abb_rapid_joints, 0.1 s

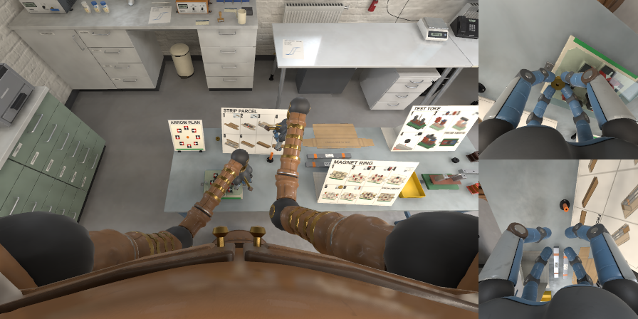R joints -41 18 51 96 -14 -106 32, 626 -237 236, 0 1 -100, 71 -71 0, 46, tips 0 -32 179, 32 0 179, 0 33 179, -32 0 179. L joints -30 3 -1 84 0 -87 14, 487 -3 68, 0 0 -100, -96 30 0, 23, tips 0 21 179, 22 -1 179, 0 -22 179, -21 0 180. Torso joints 742. Base. Head 0 63. Camera 99 0 1106, 45 0 -89, 0 -100 0
T_ROB_R: MoveAbsJ [-41.4,17.9,51.4,95.7,-14.2,-106.4,32.2], vmax, fine, tool0;
T_ROB_R: g_MoveTo 45.6;
T_ROB_R: Set_thumb [0.0,-32.5,178.5];
T_ROB_R: Set_index [32.3,-0.2,179.0];
T_ROB_R: Set_middle [0.2,32.7,178.6];
T_ROB_R: Set_ring [-32.5,0.0,179.3];
T_ROB_L: MoveAbsJ [-30.4,2.7,-0.8,84.4,-0.1,-87.2,14.1], vmax, fine, tool0;
T_ROB_L: g_MoveTo 23.1;
T_ROB_L: Set_thumb [0.0,20.9,179.2];
T_ROB_L: Set_index [21.5,-0.9,178.9];
T_ROB_L: Set_middle [-0.3,-21.9,178.7];
T_ROB_L: Set_ring [-21.1,0.1,179.6];
Set_torso [741.5];
Set_base [0.0,0.0,0.0];
Set_head [-0.1,63.0];

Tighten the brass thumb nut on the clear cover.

T_ROB_R: Set_index [32.2,-0.2,179.0];
T_ROB_R: Set_middle [0.2,32.4,177.9];
T_ROB_R: Set_ring [-32.4,0.0,179.3];
T_ROB_L: MoveAbsJ [-29.7,2.7,-1.4,84.4,0.3,-87.0,-1.6], vmax, fine, tool0;
T_ROB_L: g_MoveTo 8.5;
T_ROB_L: Set_thumb [0.0,12.1,175.0];
T_ROB_L: Set_index [9.5,1.1,172.9];
T_ROB_L: Set_middle [0.7,-9.9,172.7];
T_ROB_L: Set_ring [-7.7,1.5,173.3];
Set_base [0.0,-0.1,0.0];
